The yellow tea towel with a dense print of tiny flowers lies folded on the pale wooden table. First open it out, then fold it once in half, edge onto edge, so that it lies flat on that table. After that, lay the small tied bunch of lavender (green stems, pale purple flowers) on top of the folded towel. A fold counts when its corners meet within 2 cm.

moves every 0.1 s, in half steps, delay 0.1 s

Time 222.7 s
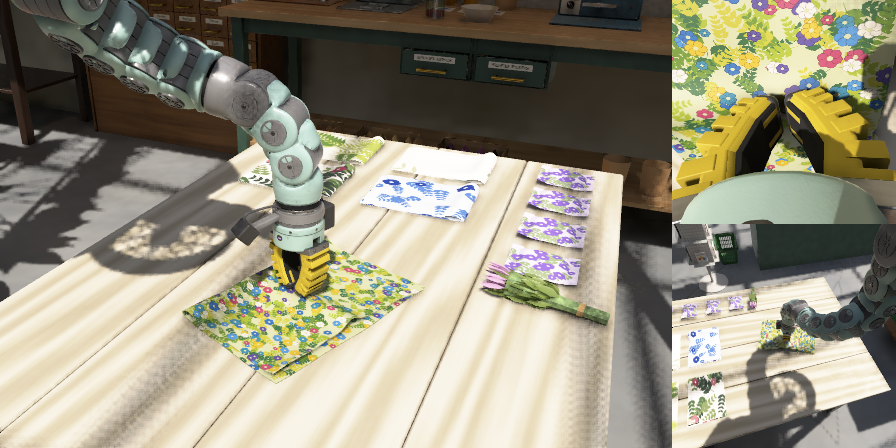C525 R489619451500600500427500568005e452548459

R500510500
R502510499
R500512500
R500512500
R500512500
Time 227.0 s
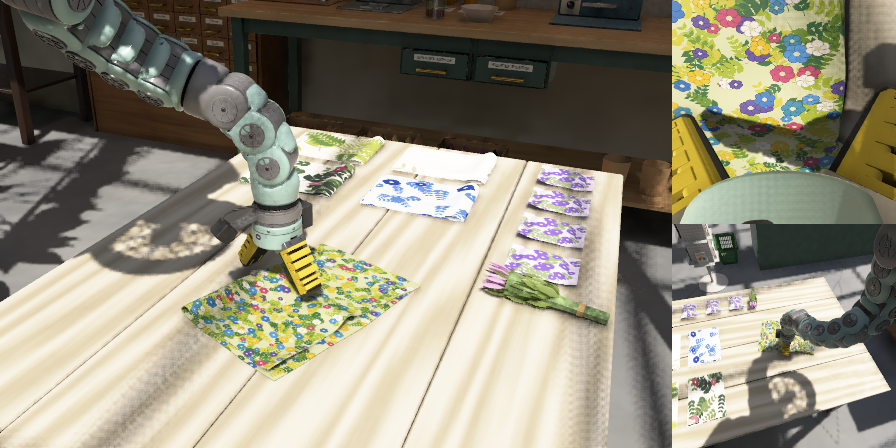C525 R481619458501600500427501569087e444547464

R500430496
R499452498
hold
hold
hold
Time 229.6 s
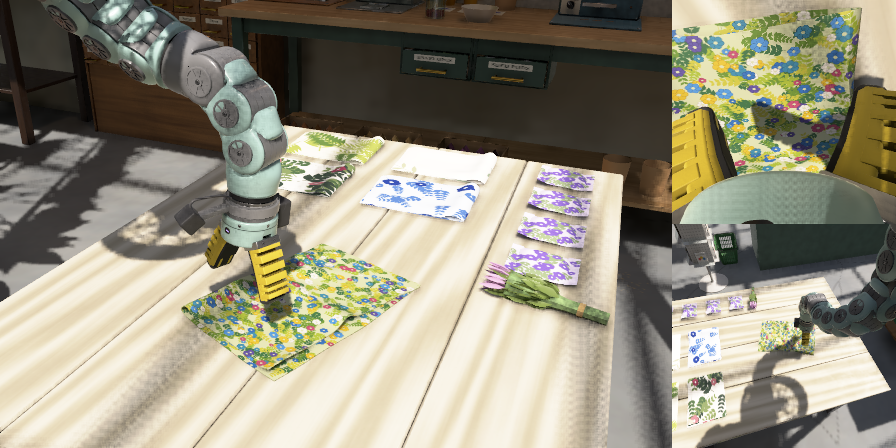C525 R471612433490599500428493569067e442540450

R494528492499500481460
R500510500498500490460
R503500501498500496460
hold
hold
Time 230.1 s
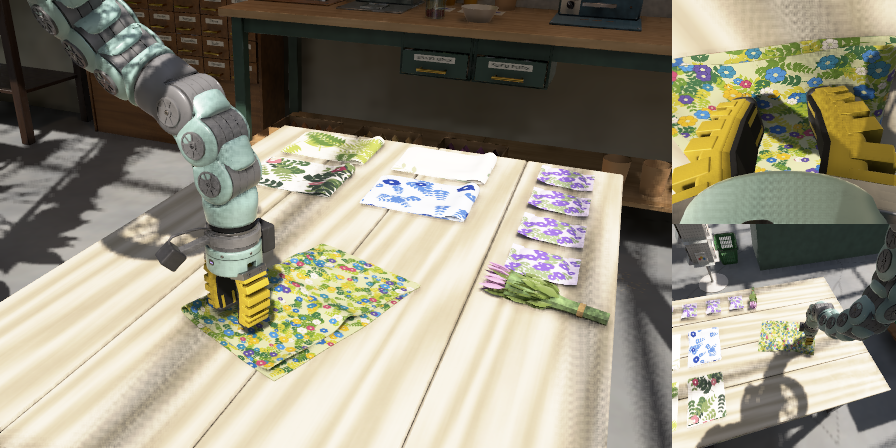C525 R469617431500600499427501569021e438542450

hold
hold
hold
hold
R499502503
R499506503
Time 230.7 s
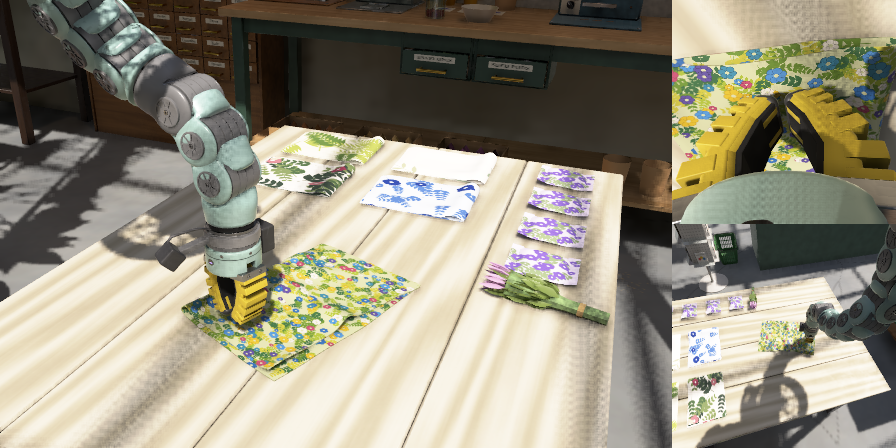C525 R470617431501600499427501569005e438542450

R499506503502500499500
R500506500
R500508500
R500512500
R500512500
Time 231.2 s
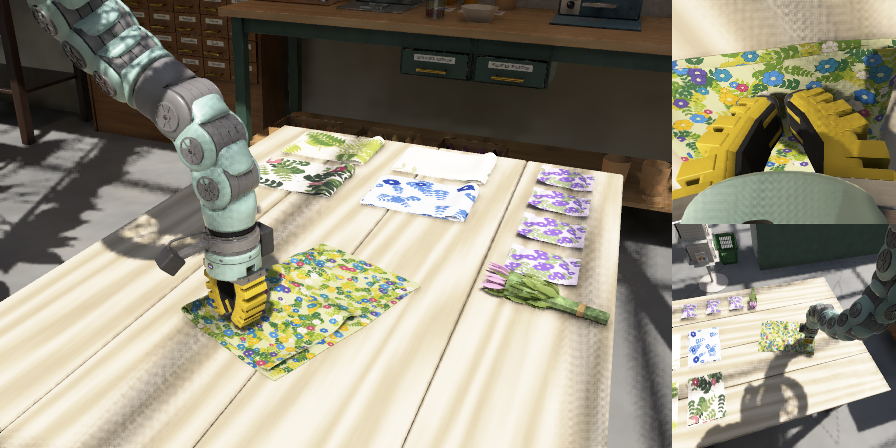C525 R469619431501600500427501569005e439543449

R499510503
R501510502
R502510499
R502510499
R500500500
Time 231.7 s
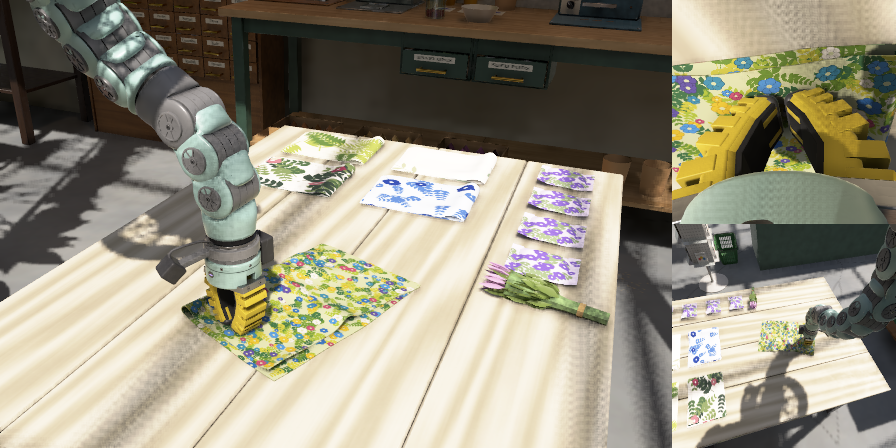C525 R469622432501600500427500569005e439544448

hold
hold
hold
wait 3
R501502497
R499504498500500500508
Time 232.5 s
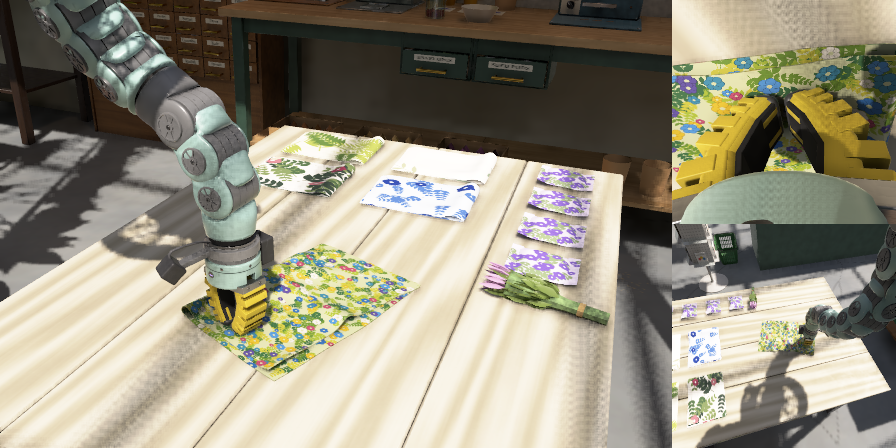C525 R469622432501600500427501569005e439544448

R498504501
R495502504500500500517
R492502508
R489504509500500500515
R489504509
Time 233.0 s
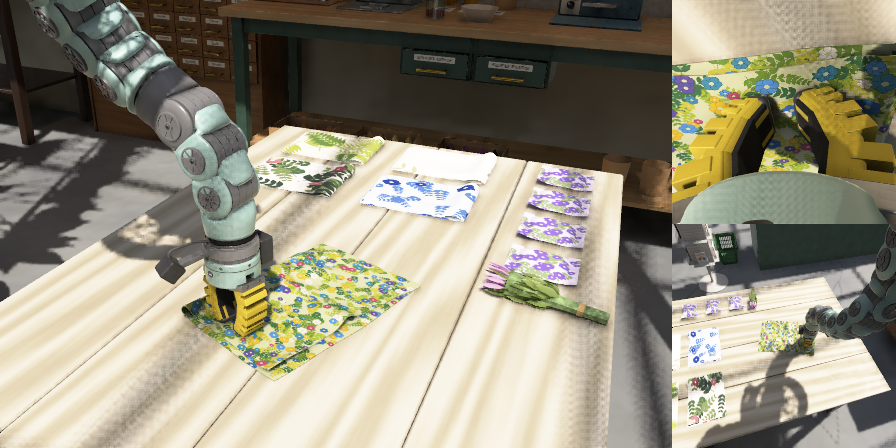C525 R468622433501600500427501569025e438544449

R489504509500500500509
R487504510
R487504510501500502509
R487506510
R487506510501500502509
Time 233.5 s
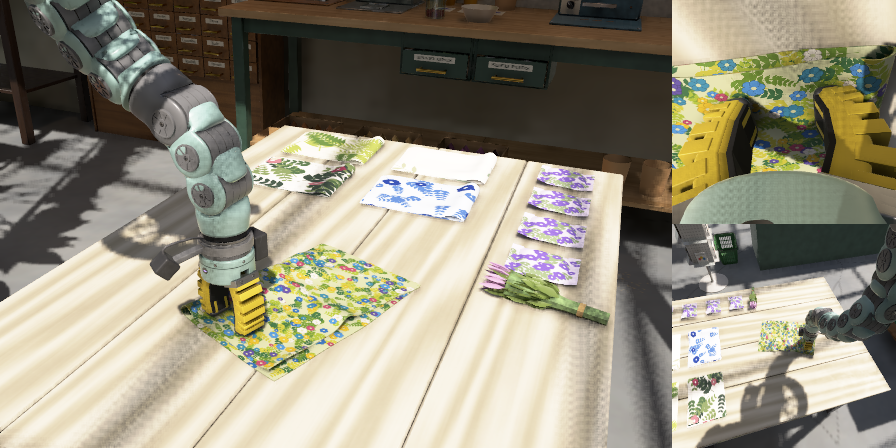C525 R467622434501600500428501569048e436544450

R486506512
R486506512500500500510
R488506512
R489506509500500500510
R489508509
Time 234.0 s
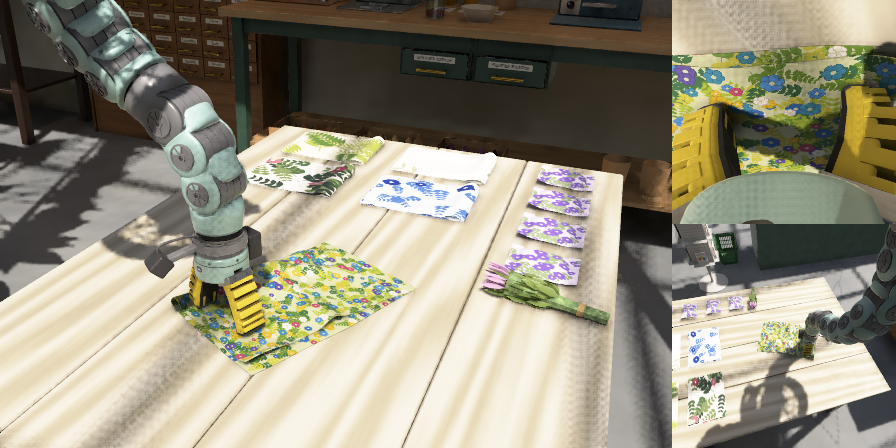C525 R464622436501600500428501569070e435544452

R490508508500500500512
R490506508
R490508508
R494506507
R499504503
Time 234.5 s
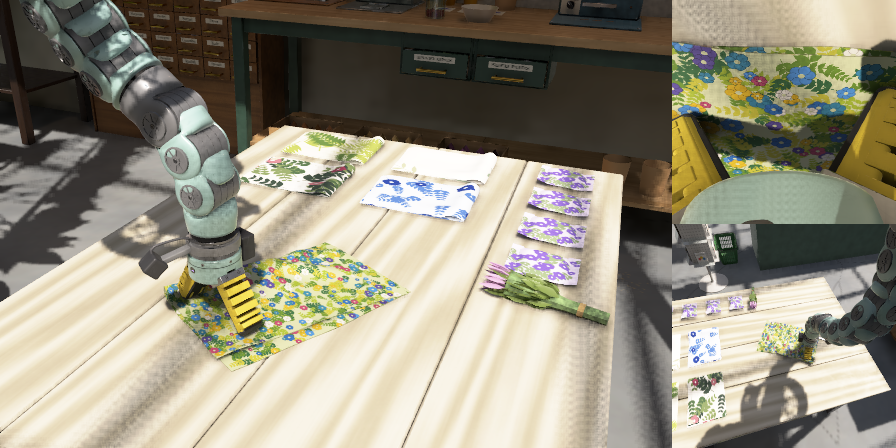C525 R462625439500600500428501569086e433544453

hold
hold
R500494500
R500486500
R500470500
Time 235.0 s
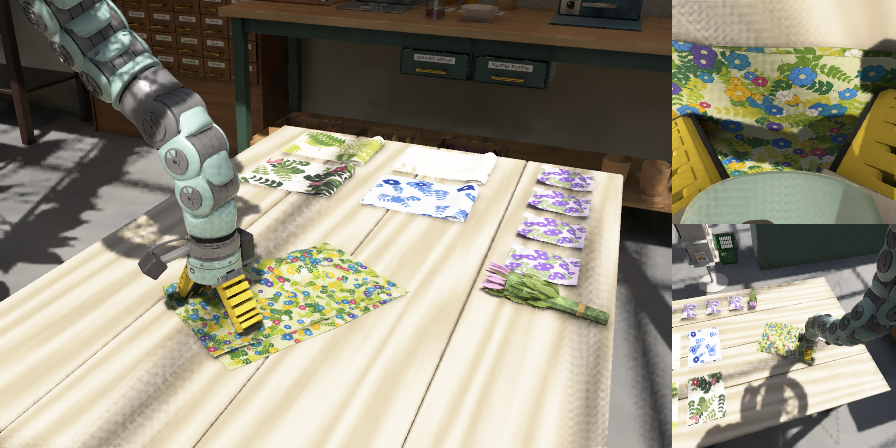C525 R462624439500600500428500569086e433544453

R499454498
R497438499
R497432497
R498454496
R497484499
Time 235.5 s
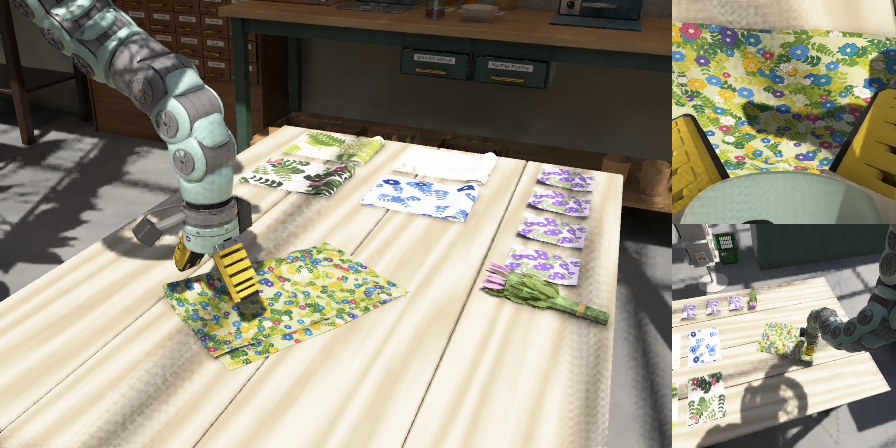C525 R462609439502600500428501569086e429537458

hold
hold
R500510496501502502460
R502518488501504502460
R502522484500506500460
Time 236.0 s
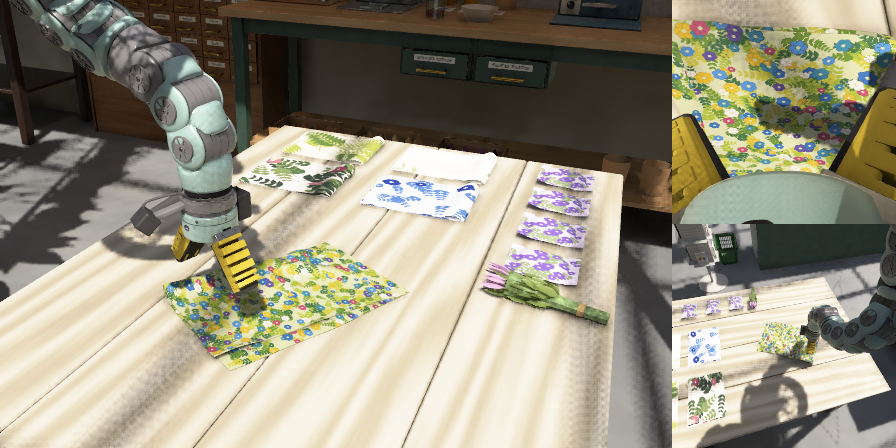C525 R462610438500600500428500570086e430538456

R500524485500506500500
R503524486500506500460
R504522483498506501460
R503520486500506500460e514508492
R500518489500506500465e510508494
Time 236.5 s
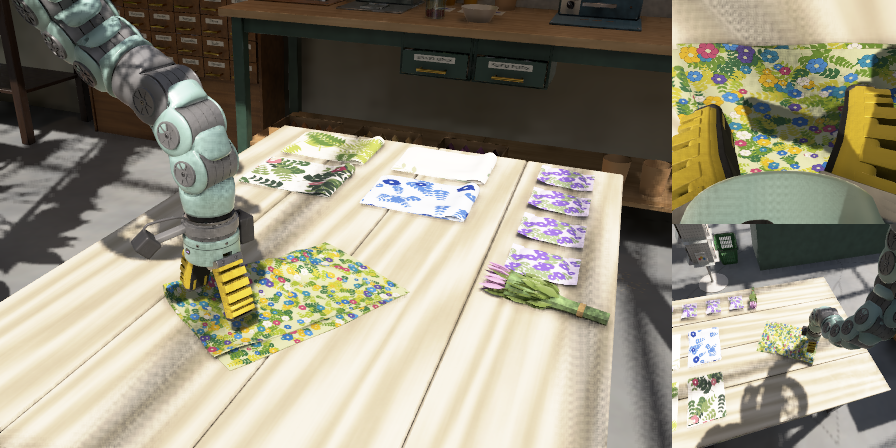C525 R463616434500600499432500573061e433542453

R501510493
hold
hold
hold
hold
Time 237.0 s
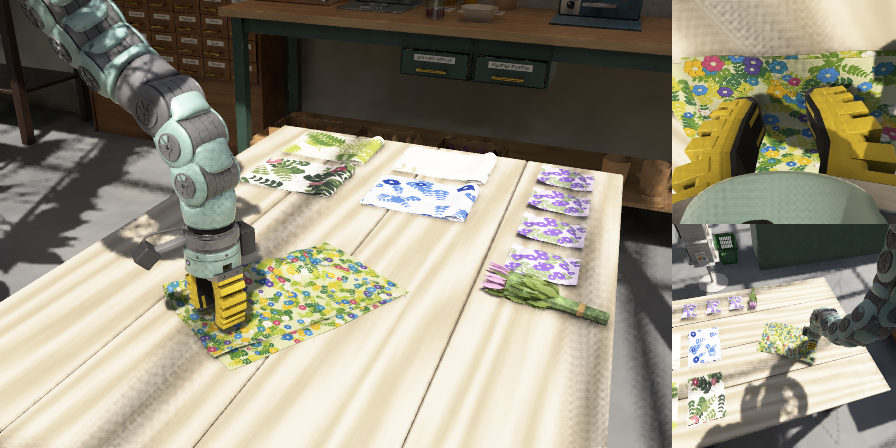C525 R463618432500600499433500575032e433542452

hold
R500502500
R500506500
R500510500
R498512501
R499512503
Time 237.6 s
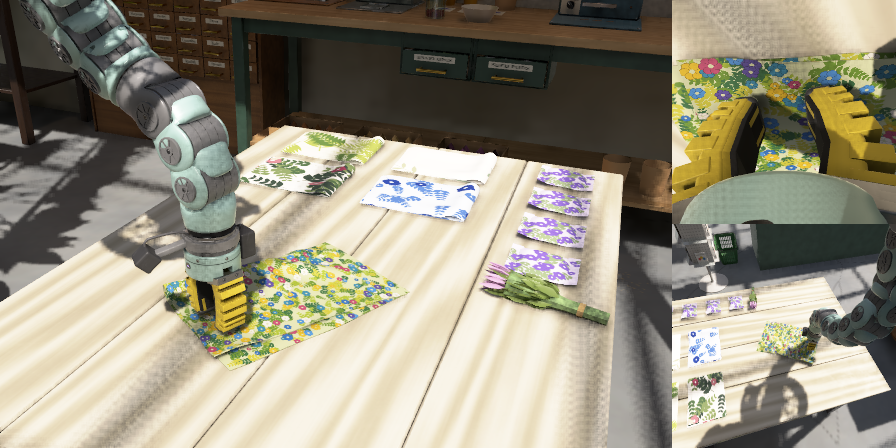C525 R462620432500600499433500575032e434543451

R500510500
R502510499
R503510497
R500500500500500500496
hold
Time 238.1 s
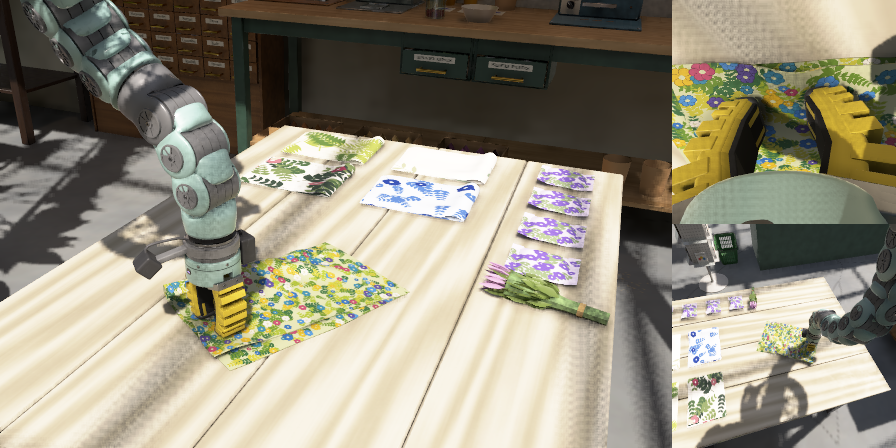C525 R462621433499600500434500575031e434544451

R500502500
R501500497500500500490
R501500497500500500490
R499500498500500500505
hold
